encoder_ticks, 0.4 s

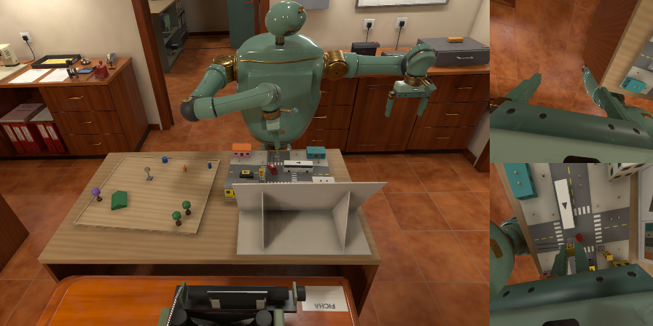R joints 89 24 -76 117 -131 113 145, 390 -25 153, 1 17 -98, 100 -2 1, 14. L joints -9 87 41 117 160 -149 88, 340 458 243, 0 0 -100, 0 -100 0, 110. Torso joints 310. Base. Camera 1379 -107 812, -79 -4 -61, -2 100 -4
3057,2324,1178,3378,552,3334,3701,14,1946,3036,2520,3384,3863,358,3053,110,310,0,0,2048

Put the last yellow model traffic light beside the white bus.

3009,2177,1134,3350,468,3320,3845,0,1946,3036,2520,3385,3863,358,3053,110,310,0,0,2048
